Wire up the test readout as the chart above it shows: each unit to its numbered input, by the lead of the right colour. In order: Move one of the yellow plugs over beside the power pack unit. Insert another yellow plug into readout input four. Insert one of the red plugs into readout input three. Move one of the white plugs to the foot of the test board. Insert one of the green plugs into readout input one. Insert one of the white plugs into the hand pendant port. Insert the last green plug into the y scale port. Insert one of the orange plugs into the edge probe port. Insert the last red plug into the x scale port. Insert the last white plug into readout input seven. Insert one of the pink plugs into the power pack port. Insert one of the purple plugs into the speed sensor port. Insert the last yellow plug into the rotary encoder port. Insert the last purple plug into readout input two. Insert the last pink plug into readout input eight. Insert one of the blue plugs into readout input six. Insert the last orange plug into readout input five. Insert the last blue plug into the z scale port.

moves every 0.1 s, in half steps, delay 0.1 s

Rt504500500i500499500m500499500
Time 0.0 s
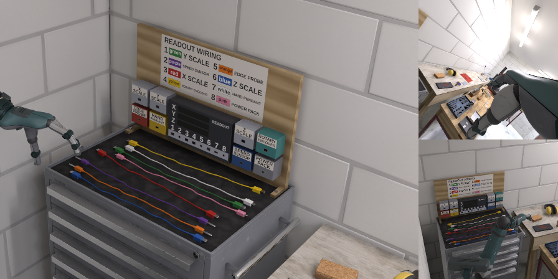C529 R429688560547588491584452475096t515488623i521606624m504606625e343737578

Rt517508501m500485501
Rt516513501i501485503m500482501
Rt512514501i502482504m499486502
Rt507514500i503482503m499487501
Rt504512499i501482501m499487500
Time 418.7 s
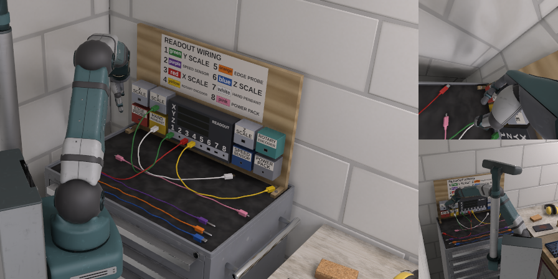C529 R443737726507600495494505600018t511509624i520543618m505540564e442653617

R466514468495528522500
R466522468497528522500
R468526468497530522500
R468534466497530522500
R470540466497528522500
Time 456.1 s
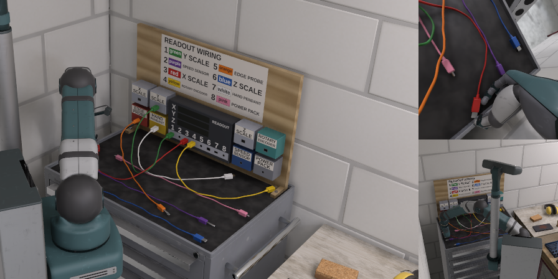C529 R421782730522574564468567433018t512508624i520543618m505540564e428682640

R516500502
R516498502500502500500
R516500502500502500500
R514500500500502500500
R510500499500502500500
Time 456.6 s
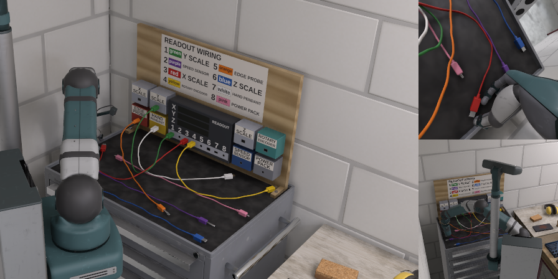C529 R425782730524574563467567434018t512508624i520543618m505540564e430682640

hold
hold
hold
R502500500500508500500
R502500502500516502500
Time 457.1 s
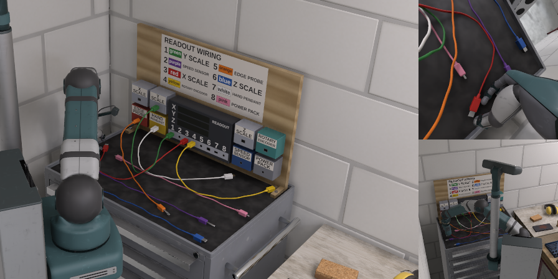C529 R426782730525574562464567435018t512508624i520543618m505540564e430682640

R500500502500522502500
R498500504500528502500
R500500504500530504500
R501500504500532504500
R501500504501532504500
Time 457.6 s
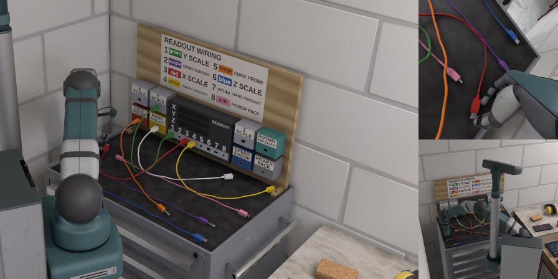C529 R427782731538575553447565446018t512508624i520543618m505540564e430685642

R501498504501532504500
R501500504503532504500
R503500504503530504500
R503500504505530505500
R503498504505530505500
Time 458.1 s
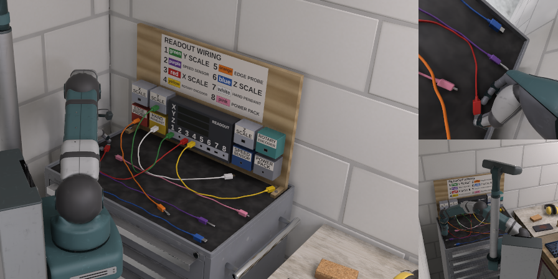C529 R428782732549576544433564464018t512508624i520543618m505540564e430687642

R503498504505530505500
R503500504507530505500
R503500504507530507500
R503498504507530507500
R504498502507530507500
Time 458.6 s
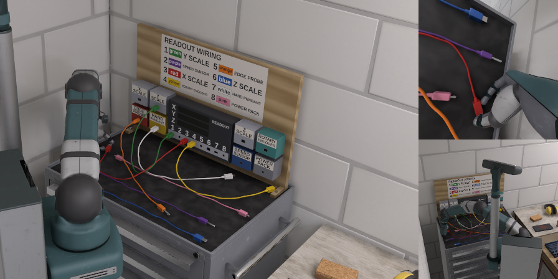C529 R429782733556576532422561491018t512508624i520543618m505540564e431686642

R504498502507530507500
R506500503509530507500
R506500503511528507500
R506498503511528509500
R506498503511528509500
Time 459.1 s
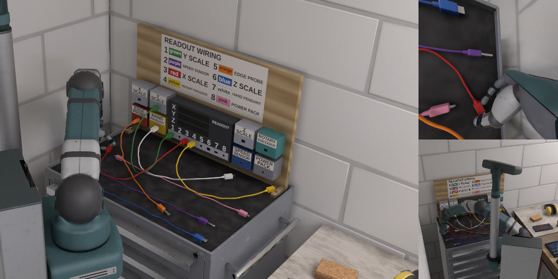C529 R430782733558578523418556516018t512508624i520543618m505540564e432684641

R506500503511528509500
R504498502513526510500
R504498500515526510500
R506498501515526512500
R506498501515526512500
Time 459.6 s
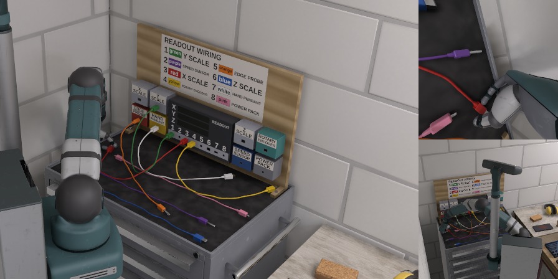C529 R432782734555582518421544543018t512508624i520543618m505540564e433680639

R506498501515524512500
R506498499517522512500
R508498499519522512500
R508500499518522514500
R508500499518522514500
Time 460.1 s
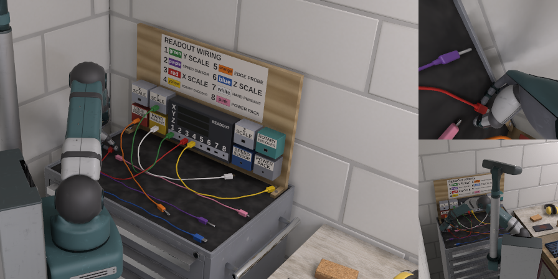C529 R433782734549585519429527565018t512508624i520543618m505540564e435675637

R506498499515516512500
R504498499511510507500
R502498500507506505500
hold
R500500500500500500500
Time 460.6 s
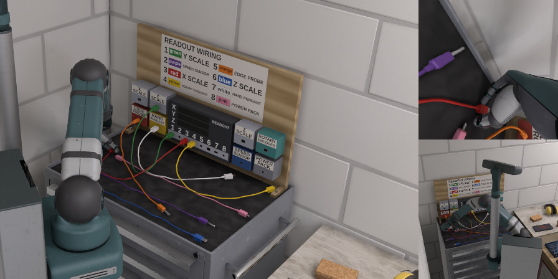C529 R434782734544587522436514575018t512508624i520543618m505540564e436673636

hold
hold
R502500502
R501500504
hold
hold
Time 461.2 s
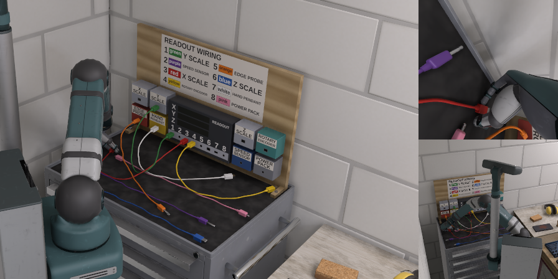C529 R434782735544587522436514575018t512508624i520543618m505540564e436674636

hold
Rt502514501
Rt501513501
Rt502513500
Rt502515499
Rt502517498
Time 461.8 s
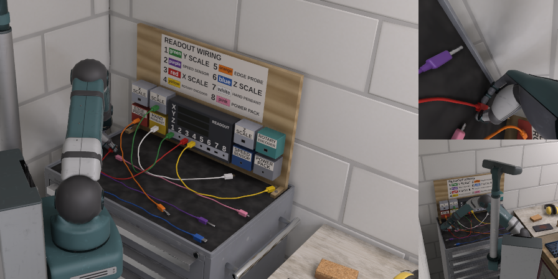C529 R435781735544587522436514575007t514520625i521545619m505540564e436674636

Rt502518498
Rt503519497i499495498
Ri499492496
hold
hold
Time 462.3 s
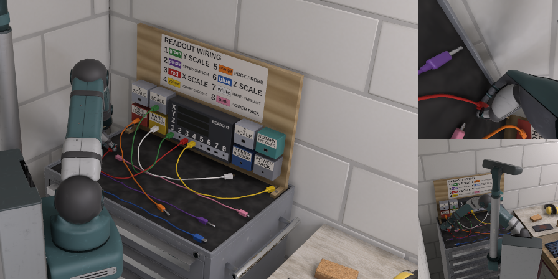C529 R434781735544587522436514575006t513523626i518547620m505540564e436673636

hold
R500496502
R500486502
R498470502
R498460502
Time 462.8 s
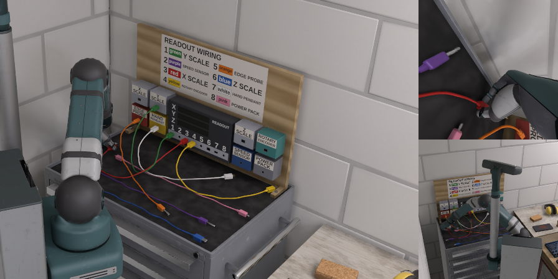C529 R434778735544587522435514575005t514523626i518548620m505540564e436672635

R498458504
R499458506
R501458508
R503458508500502502500
R505460511502504502500
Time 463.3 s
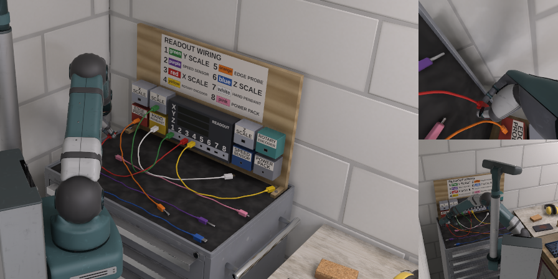C529 R434767737544587522436513576005t514523626i518548620m505540564e436668632

R506460513
R508460513502504502500
R510460515502504502500
R512462516502504502500
R516464516502506502500
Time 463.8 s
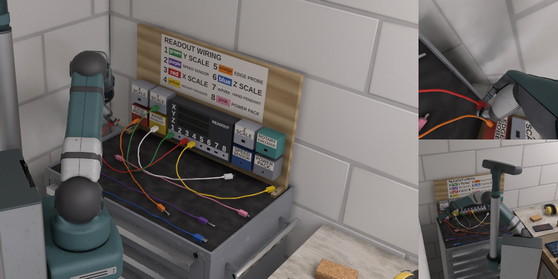C529 R436756741543588522438511578005t514523626i518548620m505540564e437666630

R520466515502506502500
R524468515502506502500
R526470517502508502500
R528474520502508502500
R530478522502508502500
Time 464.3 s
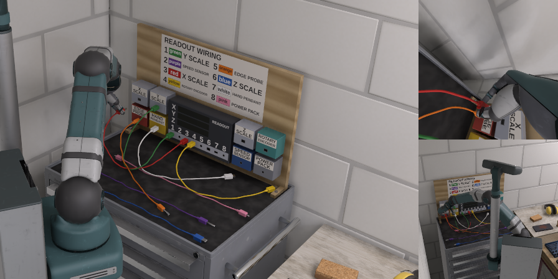C529 R442748745542588520443508582005t514523626i518548620m505540564e440666630

R529482524502506502500
R529488528502506500500
R529494530502504500500
R523498525
R516500518500502500500
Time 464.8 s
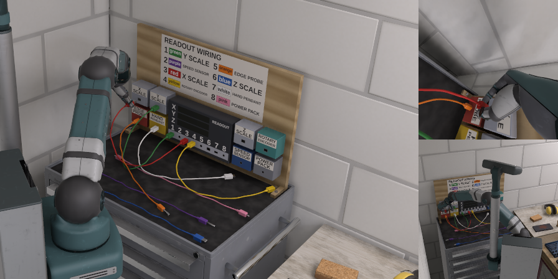C529 R449745753543588519447507585005t514523626i518548620m505540564e442672635

R509500509
hold
R500498500502500500500
hold
hold
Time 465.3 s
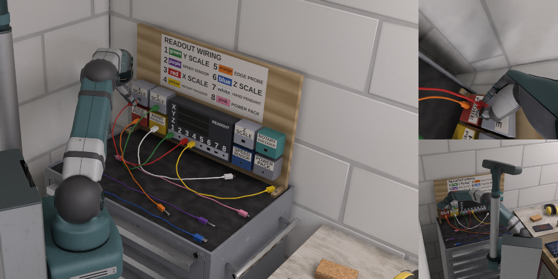C529 R450745754543588519448507585005t514523626i518548620m505540564e443673635

hold
R501500504496500500500
R503500506492500501500
R503500508490500501500
R501500508492500501500
hold
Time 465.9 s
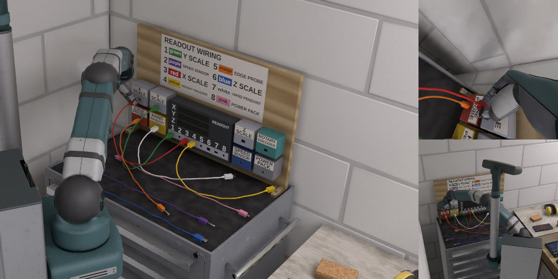C529 R451745755542589514448511585005t514523626i518548620m505540564e443678639

R500500500498500500500
R502498500
hold
hold
hold
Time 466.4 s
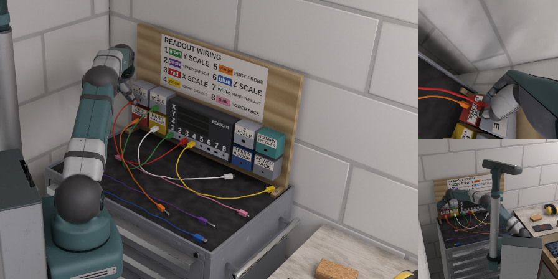C529 R451745756542590513448513584005t514523626i518548620m505540564e443679639

hold
R500502498
hold
R500502502
R501500504
hold
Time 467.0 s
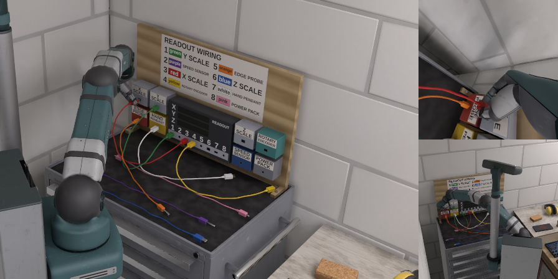C529 R451746756542590513448513584005t514523626i518548620m505540564e443680640

R504498502
hold
R504500500
R504500500
hold
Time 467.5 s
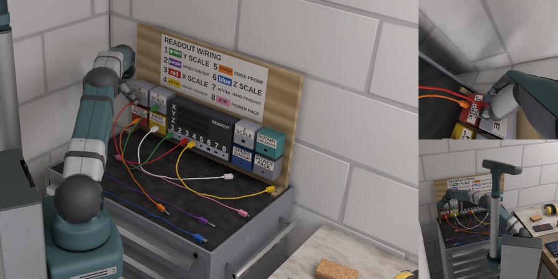C529 R452746757543590513448513585005t514523626i518548620m505540564e443680640

R504498500
R504500502
R504500502
R504500502
R504500502500500500500
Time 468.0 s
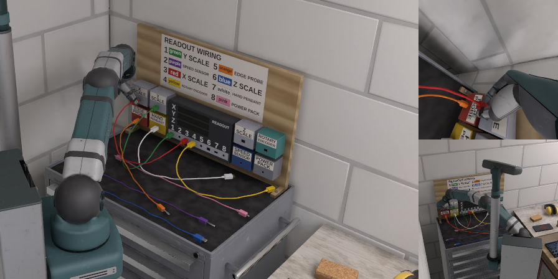C529 R452745757543590513448513585006t514523626i518548620m505540564e443681640

hold
hold
R506500501
hold
R508500501
R508500503
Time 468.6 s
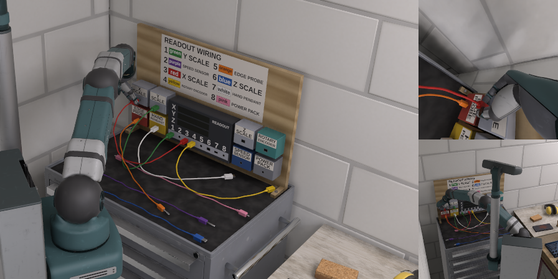C529 R452745757543590513448513584006t514523626i518548620m505540564e443681640

R508500503
R510502503
R510502503
R510500503
hold
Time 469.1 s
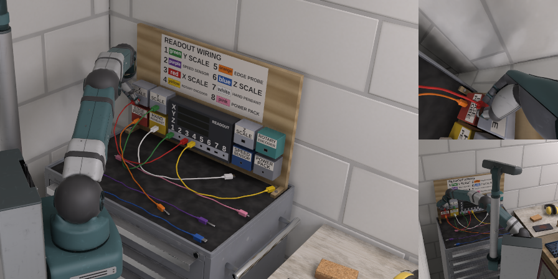C529 R453745758543589513448513585006t514523626i518548620m505540564e444682641

hold
hold
R506500503
R504502502
R504502502
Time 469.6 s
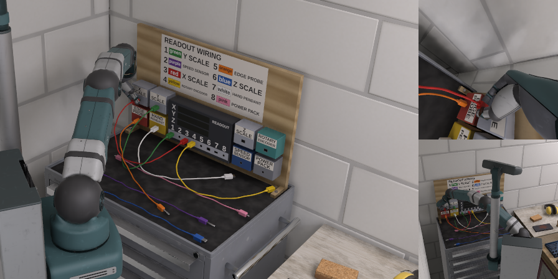C529 R453745758543589513448513585006t515523626i518548620m505540564e444683641

R502500502
hold
hold
Rt500498500i501498501
Rt498486499i501496499
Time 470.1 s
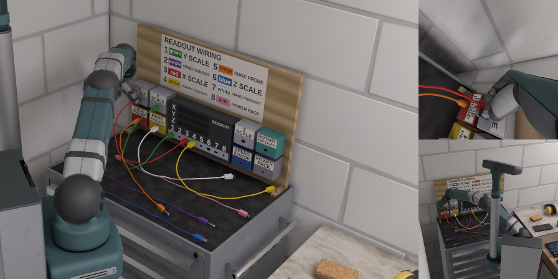C529 R452745758543590513448513585006t515522626i518548621m505540564e444683641

Rt498484499i501495499
Rt498483499i501496500
Rt499491499i501498500
Rt500499500i501502501
Rt501504500i501505501
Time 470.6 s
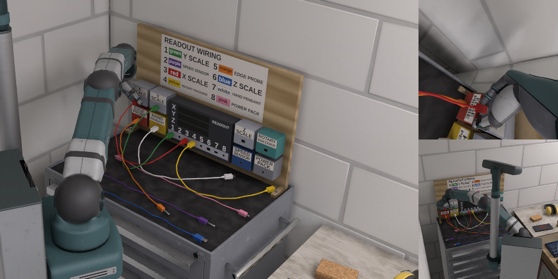C529 R453745758543590513448513585022t513505625i520545621m505540564e444683641

Rt501505500i501505501
hold
Rt500504500i501500500
Rt500504500i500499500
hold
Rt500503500
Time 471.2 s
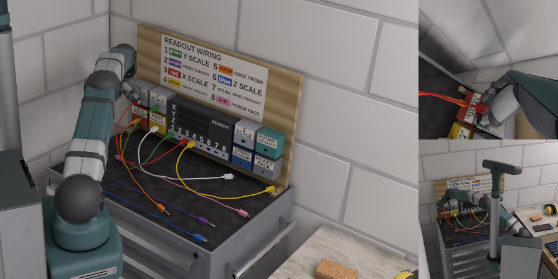C529 R453745758543589513448513585017t513512625i521548622m505540564e444683641

R499500496502500500500
R497502494
R495500491506502501500
R494502487506502503500
R492500485506502503500
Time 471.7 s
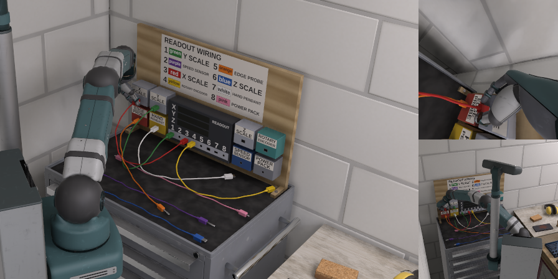C529 R452746756542589515449510585016t513513625i521548622m505540564e443678639

R492500485506502501500
R496500487506500501500
R497500492504500500500
hold
R498498498
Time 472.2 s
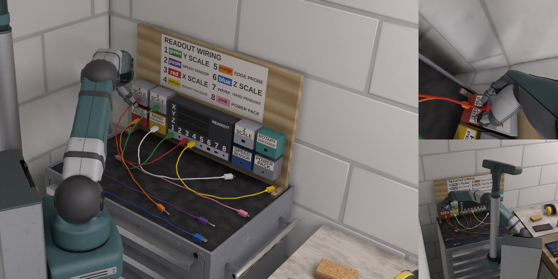C529 R451746754542589519449506586016t513513625i521548622m505540564e443673636

hold
hold
Rt502512499i500496497
Rt501513500
Rt501512500
Rt501510500i499497497
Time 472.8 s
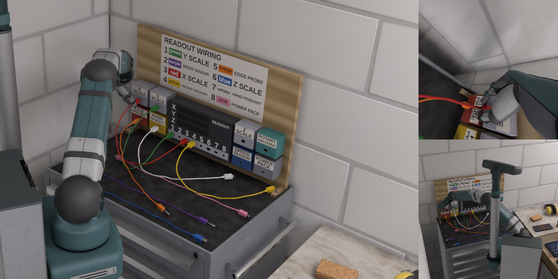C529 R450746754541589518449506586002t515525625i521544619m505540564e443673635

Rt501511500
Rt501511500
Rt501511499i500496496
Rt502515497i500494495
Rt502519495i499491494
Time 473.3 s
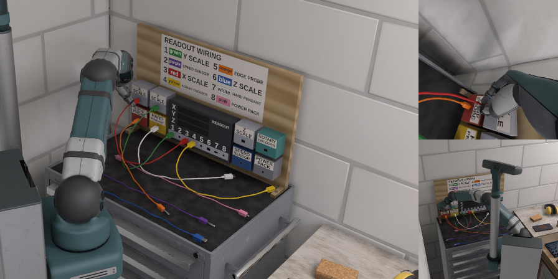C529 R450746753541589518449506586000t515531626i521545618m505540564e443673635

Rt503522493i499491494
hold
Rt501519493
hold
hold
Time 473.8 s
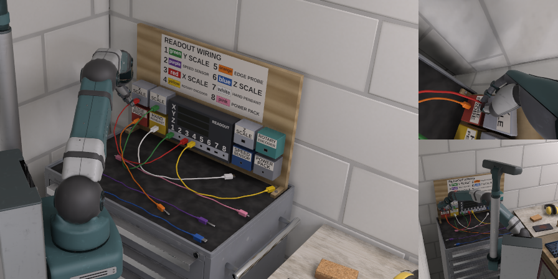C529 R450746753541589518449506586000t515533625i521546618m505540564e443673635

R504500502
R505500505
R507500505
R507500505
R509500507502500500500
R509500509
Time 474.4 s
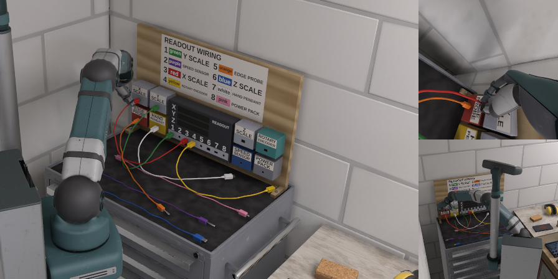C529 R450746754542589518449506586000t515533625i521546618m505540564e443673636

R511500511
R513500512t499504499i499493497
R513500512t498505498
R513500512t497507498
R513502512500500500500t497512497i499492496
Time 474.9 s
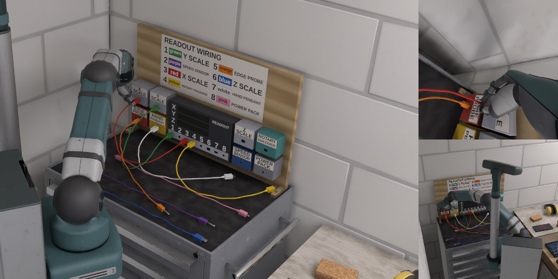C529 R451746755542589518450506586000t517530626i521544618m505540564e443675637

Rt497516496i498492495
R507502507t498519495i499491494
R507500507502500500500
Rt499511497
Rt500515496
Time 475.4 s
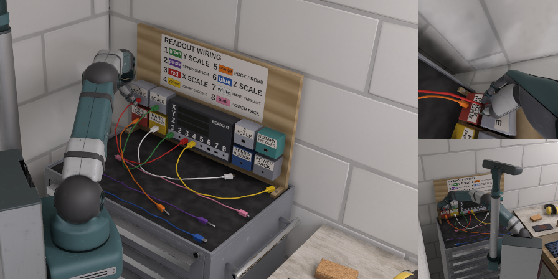C529 R452746756542589518450506586000t514530625i520543617m505540564e443676637

Rt501519494i499491494
Rt502522493
R505500505t502523493
R504500502
R502500500
R500500498
R499500496
